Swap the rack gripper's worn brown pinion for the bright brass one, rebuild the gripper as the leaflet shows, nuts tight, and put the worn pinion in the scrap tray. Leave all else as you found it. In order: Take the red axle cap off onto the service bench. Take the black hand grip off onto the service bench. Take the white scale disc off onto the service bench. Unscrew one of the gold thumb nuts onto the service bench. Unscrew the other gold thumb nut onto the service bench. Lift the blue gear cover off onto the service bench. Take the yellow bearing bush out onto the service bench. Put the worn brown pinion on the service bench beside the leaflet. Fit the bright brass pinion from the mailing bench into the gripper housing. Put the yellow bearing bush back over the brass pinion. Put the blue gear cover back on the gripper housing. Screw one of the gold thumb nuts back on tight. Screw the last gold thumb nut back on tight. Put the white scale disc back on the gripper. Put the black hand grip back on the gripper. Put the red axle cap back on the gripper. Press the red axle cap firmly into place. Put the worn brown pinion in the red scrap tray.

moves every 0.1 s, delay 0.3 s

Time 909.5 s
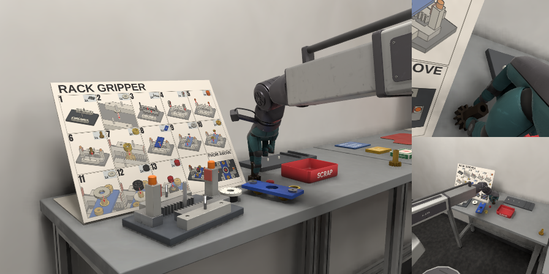C510 R530561498498600499495501600000t515532622i516561622m507533570r492528565l483531557e546506449

R516484506500499500500t500496500m499502511l499500506
R530491511500497499500t500499500m499502506r499502507l499501509
R542496514500496499500m500503505r500501505l500502507
R549499516500496500500m500501503r500501503
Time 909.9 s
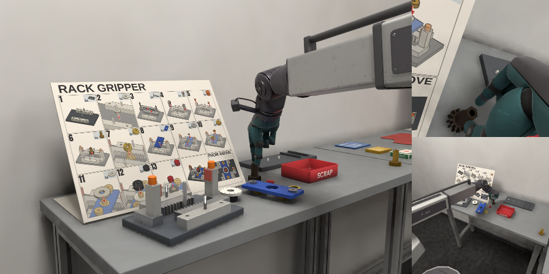C510 R531554499498600499495501600010t515526622i515568623m507533576r492529569l483531560e547500449

R553500516500496500500m500501503
R554500518500496500500m500500504
R555499519500496500500m500501502l500500501
R555499519500496499500m500500502
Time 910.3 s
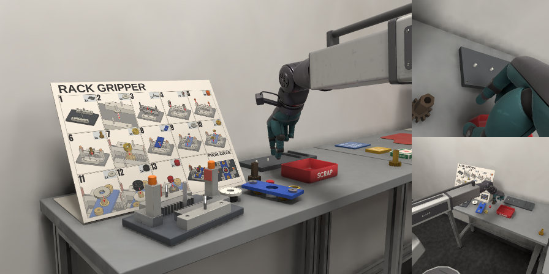C510 R547551504499600499490501600013t515525622i515570623m506536583r492531578l482532569e561498453

R556499517500496499500
R555500517501496500500m500500501
R555500518501496500500
R554500518500495499500
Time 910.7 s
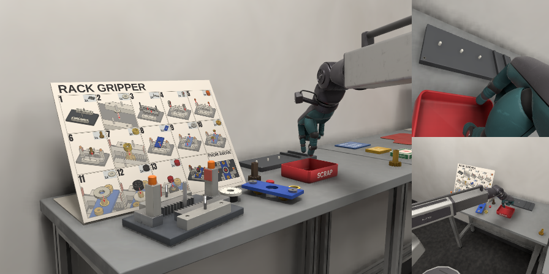C510 R570551511499600499484501599013t515525622i515570623m506536586r492531578l482532570e582498461

R553500517500495499500
R551499516500496499500
R550498515500496500500
R551498515500496500500
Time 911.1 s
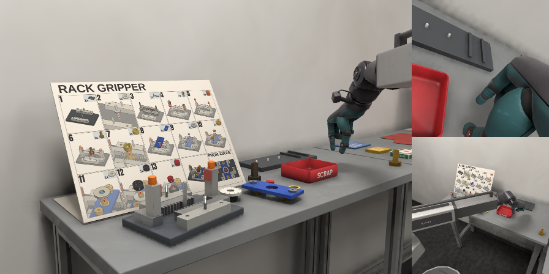C510 R590551518499600500479500598013t515525622i515570623m506536587r492531578l482532570e604498468

R553499515501496499500
R553499516501496499500
R551499517500496500500
R543499515500497500500
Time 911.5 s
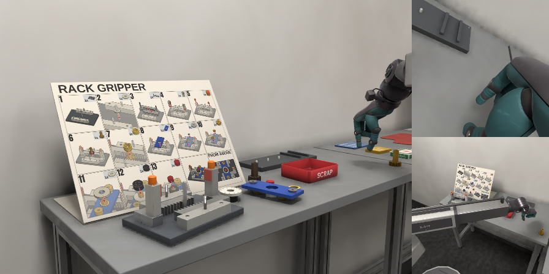C510 R615551525499600499471501596013t515525622i515570623m506536587r492531578l482532570e624498475

R532499511500497499500
R517499505
hold
hold
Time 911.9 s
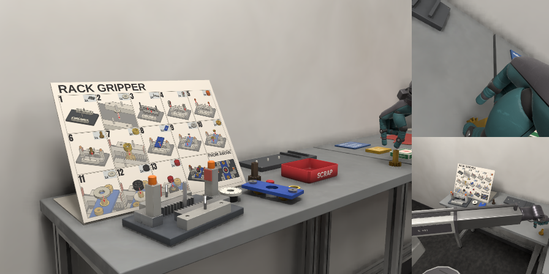C510 R635550531499600500466500594013t515525622i515570623m506536587r492531578l482532570e644498483

hold
hold
hold
R497500500
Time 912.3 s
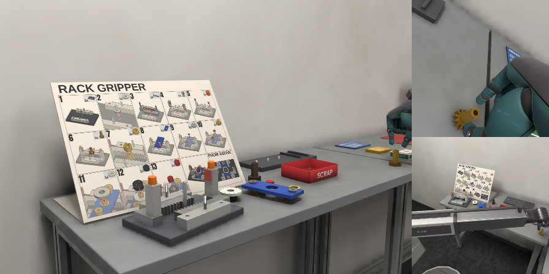C510 R641550533500600500464500593013t515525622i515570623m506536587r492531578l482532570e648497485

R497500499
hold
hold
hold
R501500505500510500500
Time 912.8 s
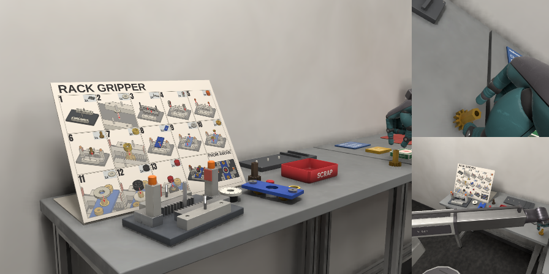C510 R641550533500600500465500594013t515525622i515570623m506536587r492531578l482532570e648498485

R504502509500520500500
R503506510500523500500
R502510508500521500500
R501516505501513499500
R501520502
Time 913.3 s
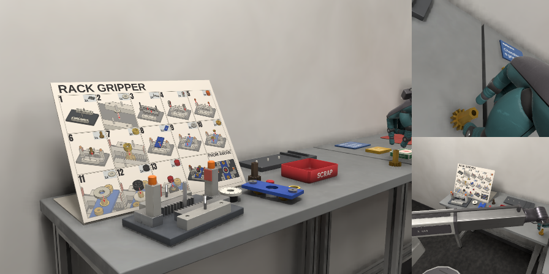C510 R642551535500600499478500597013t515525622i515570623m506536587r492531578l482532570e646498485

R500518500
R500513500500500500500
R499506500
hold
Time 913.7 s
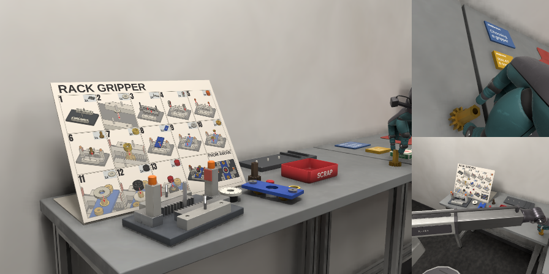C510 R643557537500600500497500600013t515525622i515570623m506536587r492531578l482532570e642503485

hold
hold
Rt500503500i500494499
R498500501t500504500i501492499
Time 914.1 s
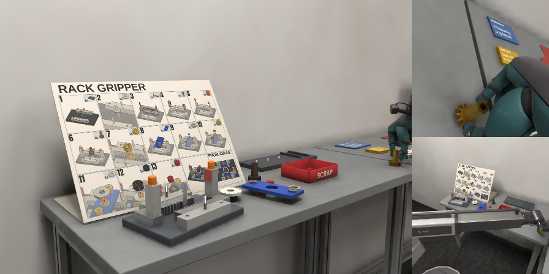C510 R643560537500600500497500600013t515525622i515570623m506536587r492531578l482532570e642507485

Ri501494499
Rt500504500i500499500
hold
Rt500503500
Rt500504500i500499500
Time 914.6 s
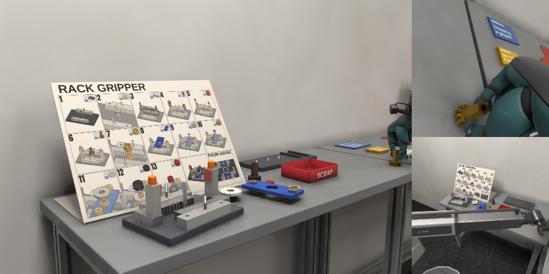C510 R643560537500600500497500600006t515528622i516563622m506536587r492531578l482532570e642507485

Ri501498500
Rt500504500i501497499
Rt500504500i501496499
Rt500499500i499500500
Rt501511496i501489498m500499498r500499498l501500499
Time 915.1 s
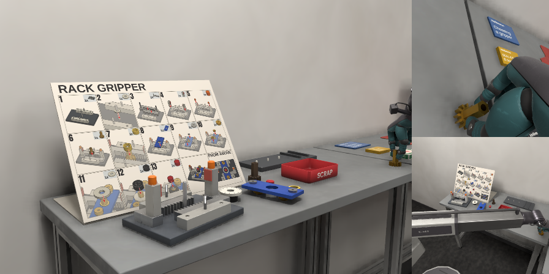C510 R643560537500600500497500600001t515533622i516563622m506536587r492531578l482532570e642507485

Rt503522490i504477493m500498496r500499496l501499496
Rt504530484i506468487m500498496
R499499500i504470487m500498496r500499496l501499496
Rt506532484i503468485m500498496r500499496l502500496
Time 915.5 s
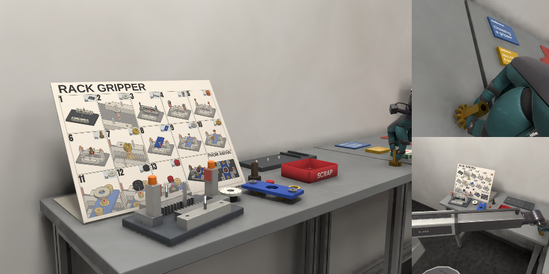C510 R643560537500600500497500600000t515534622i516562622m506536587r492531578l482532570e642507485

Rm500499496r500499496
Ri505469486m500499496r500499496l501500496
Rm500499496r500499496l500499496
Rm501499496r500499496l500499496
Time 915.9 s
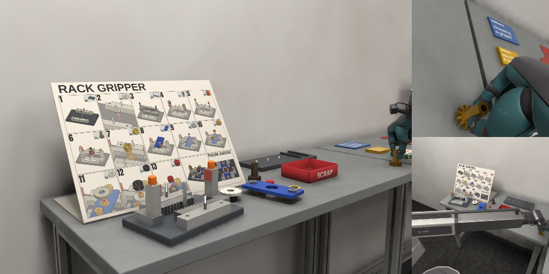C510 R643560537500600500497500600000t513535621i517560622m506533581r492530573l483531564e642507485

Rm501499496r500499496l500500497
Rt508532483m500499496r500499496
R499498500
R499497500m500500497r500500497
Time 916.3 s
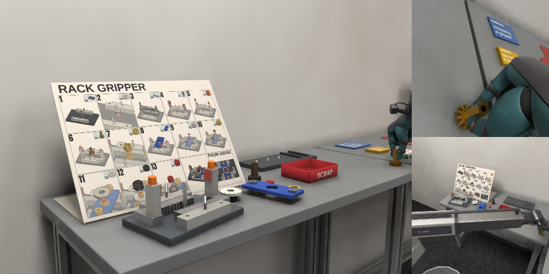C510 R643560537500600500497500600000t513535621i517560622m507532576r492529568l483530559e642507485

R499496500
R498495500
R498493500m500501498r500501498l501500500
R499491500
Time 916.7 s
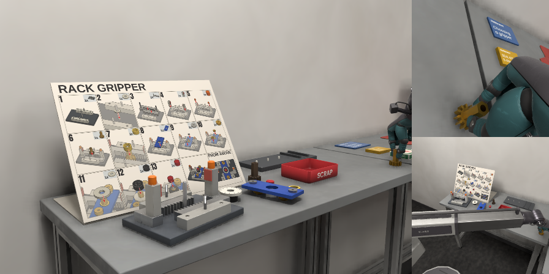C510 R643560537500600500497500600000t515535622i517560622m507531572r492528565l483531557e642506485

R499489500
R499490500
R498494500
R499497500
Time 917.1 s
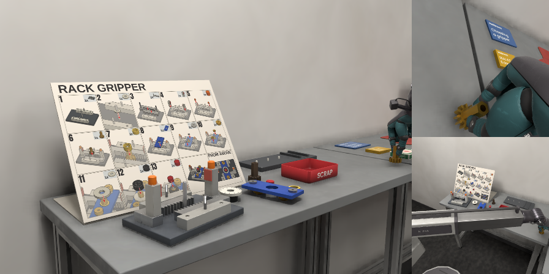C510 R643557537500600500497500600000t515535622i517560622m507532570r492529565l484531557e642504485

hold
hold
R488498493500499500500
R477496485500498500500
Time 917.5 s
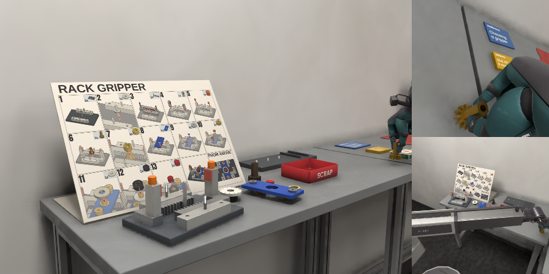C510 R643555537500600500497500600000t515535622i517560622m507532569r492529565l484531557e642502485

R465493477500497500500
R458491472499496500500
R455492468499496500500
R455493467500495500500
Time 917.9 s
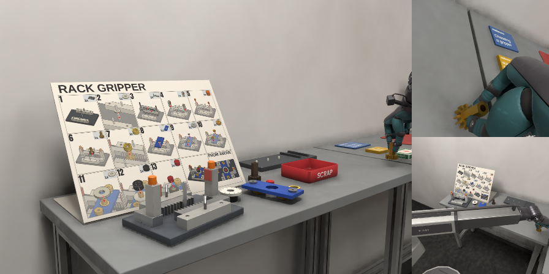C510 R637554533500600500495500600000t515535622i517560622m507532569r492529565l484531557e638501482

R455492468500495500500
R455491469499495500500
R454491470499496500500
R453491470499496501500
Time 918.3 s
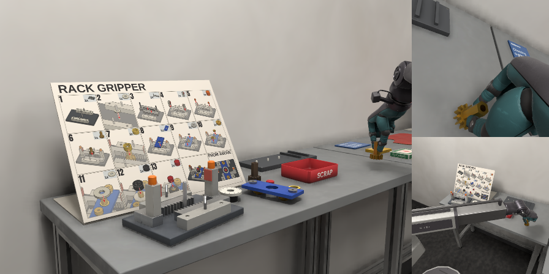C510 R618551520500600500489500599000t515535622i517560622m507532569r492529565l484531557e624498470

R452491470499495501500
R453492470499495500500t507533483i505470487r499500498
R453492470499495500500
R452491470499495501500
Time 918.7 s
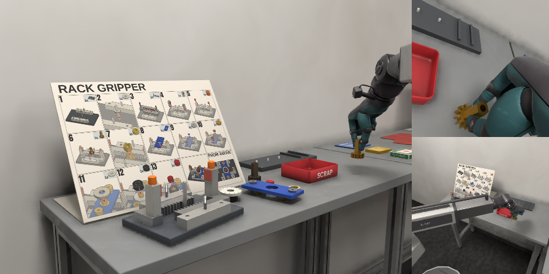C510 R602547509500600500484500599000t515535622i517560622m507532569r492529565l484531557e609495457

R452491470500495501500
R453492471500496501500
R454492470499496500500
R454491469499495500500
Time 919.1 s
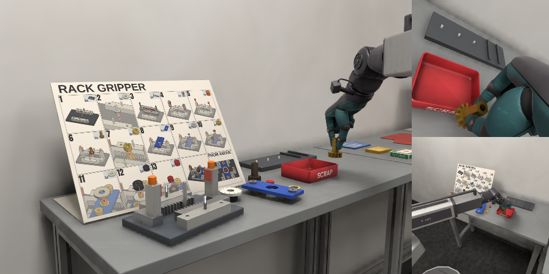C510 R580543494500600499476501597000t517536622i516560622m507532569r492528564l483531556e594492445

R454490468499495500500
R454490468499495501500
R456491469499495501500
R457492469500496501500
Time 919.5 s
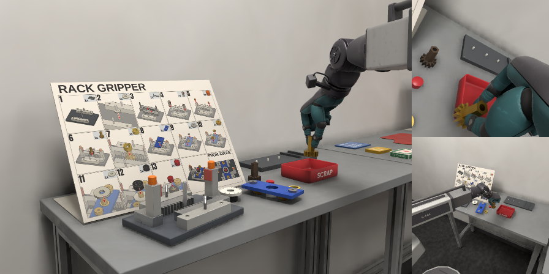C510 R563540483500600499471501596000t518536622i516560622m507532569r492528564l483531556e580489433

R456492469500496501500
R455492469499495500500
R455491470499495500500
R455491470499495501500t503532482l500500501
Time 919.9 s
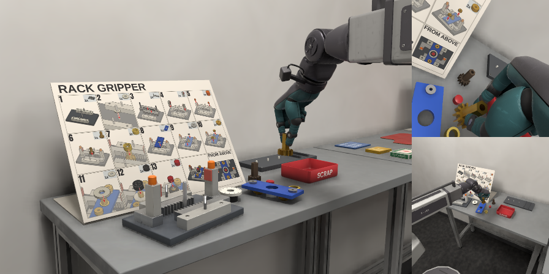C510 R544537469500600499465501593000t518536622i516560622m507532569r492528564l483531556e566485422

R455492469499495501500
R455492469499496501500
R454491469499496501500
R454491469499495500500
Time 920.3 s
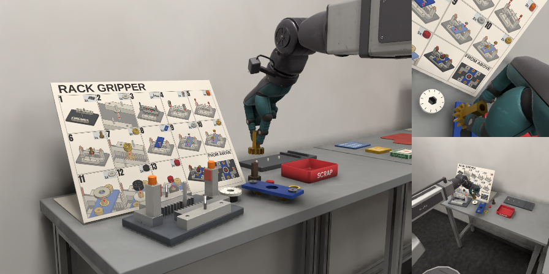C510 R523533454500600499457501591000t518536622i516560622m507532569r492528564l483531556e553482411

R454494469500495500500
R455499470500495501500
R460509473499496501500
R469518478499497501500
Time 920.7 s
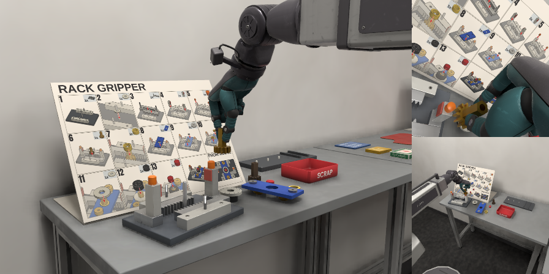C510 R504529440501600498452502588000t517536622i516560622m507532569r492528564l483531556e538479401

R481523486
R491523494499499500500t503532482i506469486
R497514499
hold
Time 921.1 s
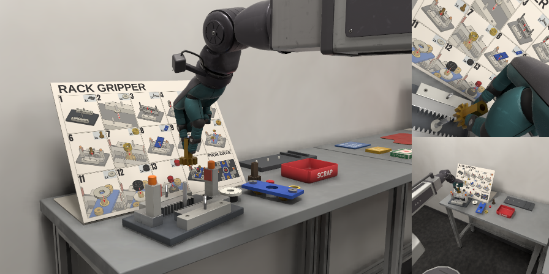C510 R489534429500600498447502585000t517536622i516560622m507532569r492528564l483531556e526482392

hold
hold
Rt502531483
hold
R501500502
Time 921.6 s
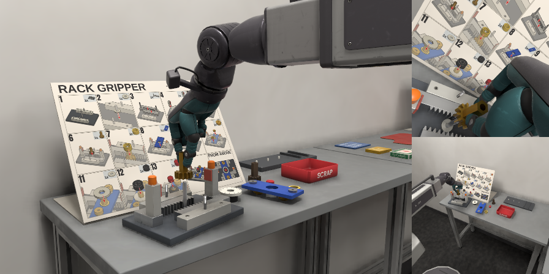C510 R487539428500600497447502585000t517536621i516560622m507532570r492528564l483531556e524487391

R502500502
hold
hold
hold
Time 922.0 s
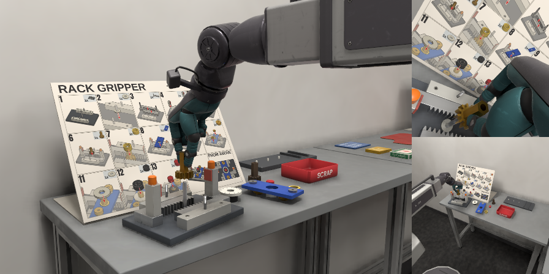C510 R488539428500600497447502585000t515536621i516561622m507532570r492528564l483531556e524487392

R498503503497499499500
R496505504494499498500
R496505505493500498500
R498503504494500498500
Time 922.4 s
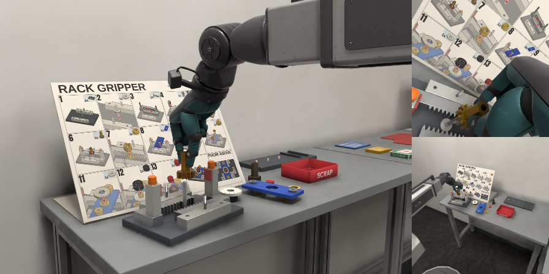C510 R488539429500600497447502585000t514536621i516561622m507532570r492528564l483531556e524487392

R500502502t507531483
R501501500
R502501499
R502500498501500500500
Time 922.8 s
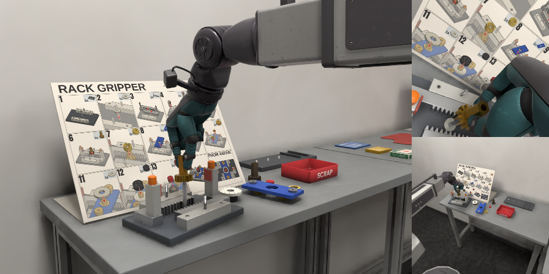C510 R487541430503599489447511584000t513536621i516561622m507532570r492528564l483531556e521487397

R501500497503500502500
R500500496506500504500
R500500497507500504500
R500500498506500504500
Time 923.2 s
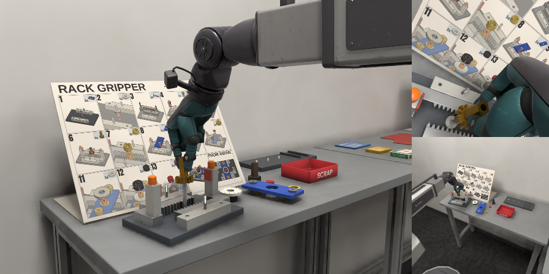C510 R487541429503599489447511584000t515536621i516561622m507532570r492528564l483531556e522487396

R501500500
R502500502501500501500
R503500503
R503500503
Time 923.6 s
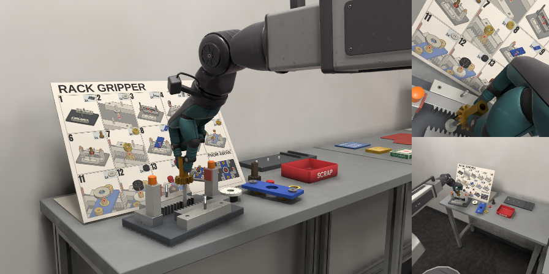C510 R487541428498600497446501584000t514536621i516561622m507532570r492528564l483531556e524489391

hold
R500500502
R499500501
R498501500
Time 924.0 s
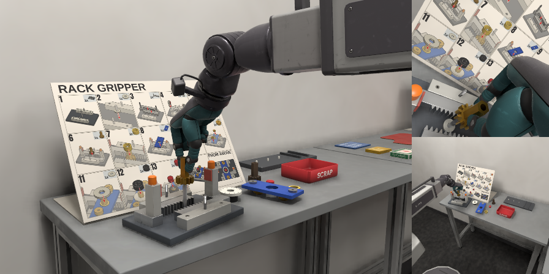C510 R488541428497600498446500584000t515536621i516561622m507532570r492528564l483531556e526490391

hold
hold
hold
R500505501
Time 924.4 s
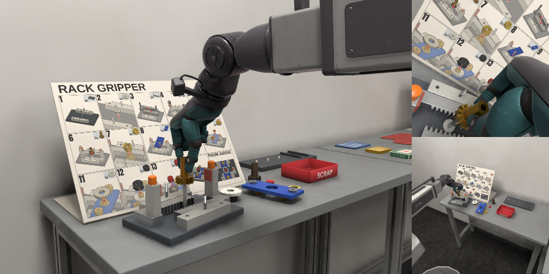C510 R488542428497600498446500584000t515536621i516561622m507532570r492528564l483531556e525490391

R500510500
R500513501500499500500
R500515501
R500516501500499500500
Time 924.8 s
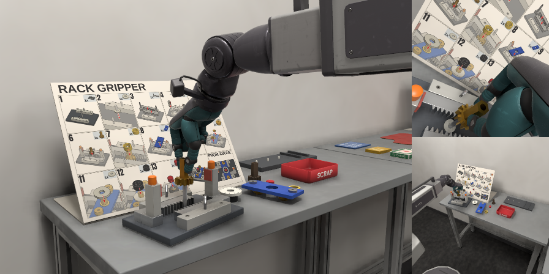C510 R487542428497600498446500584000t515536621i516561622m507532570r492528564l483531556e525490391

R500514501500501500500
R500510501500509500500
R500505501500516500500
R500503500
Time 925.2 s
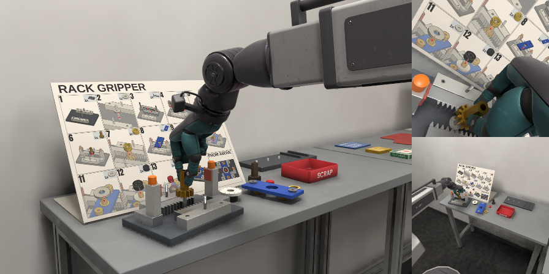C510 R487549428497600498445500584000t515536621i516561622m507532570r492528564l483531556e525496391

R500503500500500500500
R500502501500491500500
R500501501500487500500
R500501501500486500500
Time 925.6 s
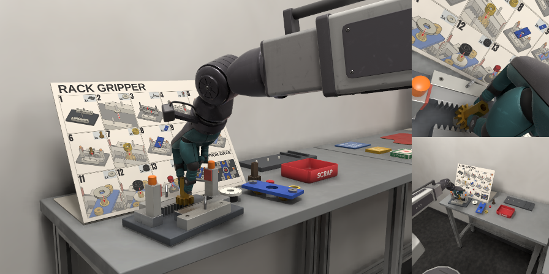C510 R487552428497600499458500591000t515536621i516561622m507532570r492528564l483531556e523498389

R500501501500486500500
R500500502500486500500
R500501502500487500500
R500502501500497501500
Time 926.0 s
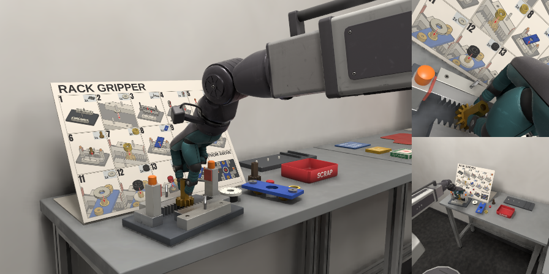C510 R487552428497600499444500583000t515536621i516561622m507532570r492528564l483531556e526499391

R500502501500508501500
R499503501499512500500
R499503501500511500500
R499502501500507500500
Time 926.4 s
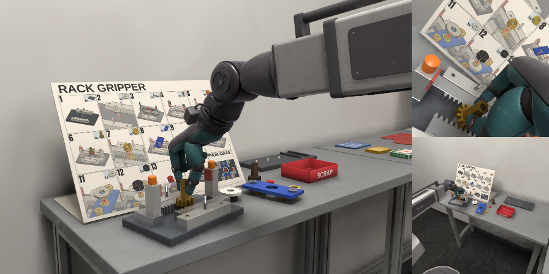C510 R488552428497600498433499574000t516536621i516561622m507532570r492528564l483531556e528499394

hold
R500500501500501500500
hold
hold
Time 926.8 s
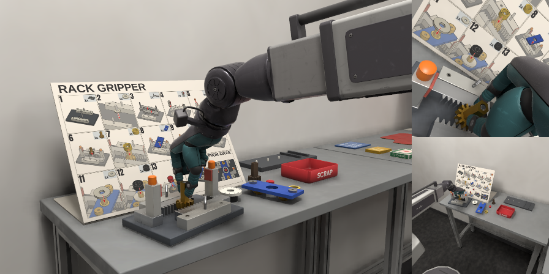C510 R488553428497600499444499583000t515536621i516560622m507532570r492528564l483531556e526500392

R499502501
R499505501
R500505501
R500504501
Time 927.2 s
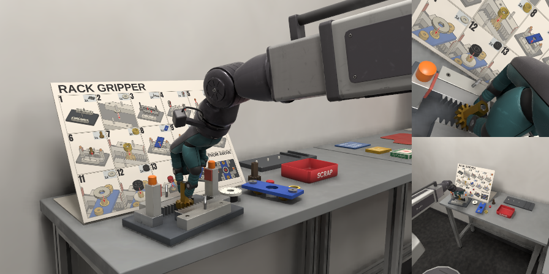C510 R488554428497600499445500583000t515536621i516560622m507532570r492528564l483531556e526500391

hold
hold
hold
R499500501500500499500t503517493i503484495r500500499
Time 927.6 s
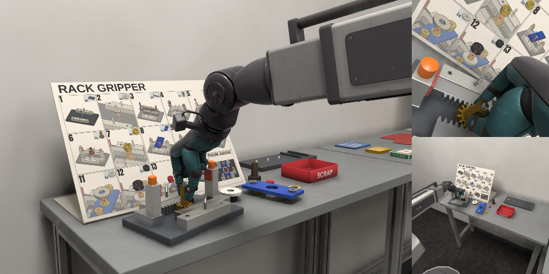C510 R487555428497600499445500583000t515536621i516560622m507532570r492528564l483531556e525501391

Rt499500500i500499500r500500499l499500500
R500500501t500499500i500501500r499500500l500500499
Rr499500500l501500500
R500500500501500499500t501500499r500500501l501500500
R500498500t501500500i500501500r501500500
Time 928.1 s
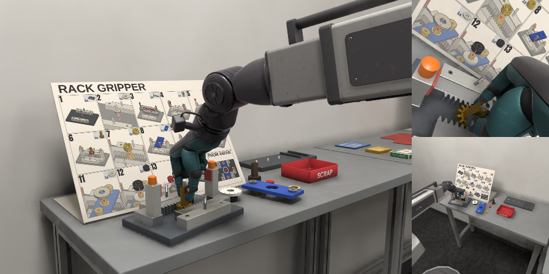C510 R487555428498600499445500583000t515535622i516561622m507532570r492528564l482531556e525501391

R500489501500500499500t500496499i499504500m500500501r501500500l500500501
R500480501500500499500t500490500i499509501m500500503r500500504l500500506
R500474501t500491500m499502511r499502509l500501510
R500475500t500495500i500504500m500501507l500500506
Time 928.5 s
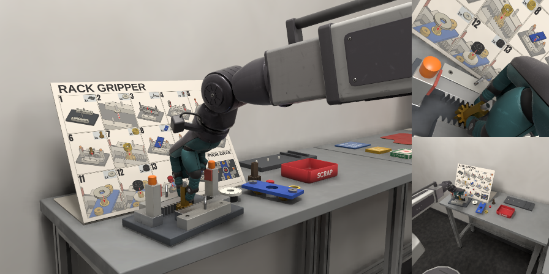C510 R487555428499600500445500583000t515533622i516563622m507532570r492528565l483531556e525501391

R500484501500500499500m499503511r500501505l500500506
R500494501t500500501i500499500r500501503l500500505
Rt500500501m500502507r500501503
Rm500501503r500501503
